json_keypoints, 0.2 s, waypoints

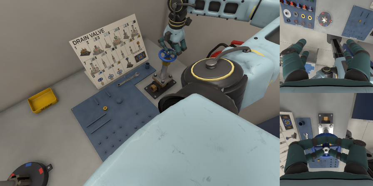R 277 -530 255, -2 -7 -100, -98 21 1, 0, tips 19 -6 109, 19 7 109, -19 12 109, -19 -13 109. L 394 239 580, 0 0 -100, 0 -100 0, 100, tips 19 58 131, 19 -58 131, -19 -58 131, -19 58 131. Base. Head -52 58. Camera 94 -56 669, 33 -42 -85, -79 -61 0
{"right": {"points": [280.3, -521.9, 374.8, 287.1, -532.0, 255.0, 267.5, -527.8, 255.2], "thumb": [18.6, -5.9, 108.6], "index": [18.6, 7.2, 108.7], "middle": [-18.6, 12.4, 108.8], "ring": [-18.6, -13.2, 108.8]}, "left": {"points": [393.9, 239.2, 700.4, 393.7, 179.3, 580.4, 393.6, 299.2, 580.5], "thumb": [18.6, 58.0, 130.9], "index": [18.6, -58.2, 130.9], "middle": [-18.6, -58.2, 130.9], "ring": [-18.6, 58.0, 130.8]}, "base": [0.0, 0.0, 0.000], "head": [-0.910, 1.010]}

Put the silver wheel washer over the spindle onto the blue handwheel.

{"right": {"points": [278.8, -522.1, 370.0, 287.1, -531.9, 250.3, 267.5, -527.9, 250.3], "thumb": [18.6, -4.5, 108.4], "index": [18.6, 6.1, 107.7], "middle": [-18.6, 9.6, 107.3], "ring": [-18.6, -10.4, 107.0]}, "left": {"points": [393.8, 239.2, 700.4, 393.6, 179.4, 580.4, 393.6, 299.0, 580.4], "thumb": [18.6, 58.2, 130.8], "index": [18.6, -57.8, 130.8], "middle": [-18.6, -57.8, 130.8], "ring": [-18.6, 57.6, 130.7]}, "base": [0.4, 0.0, 0.000], "head": [-0.900, 1.006]}
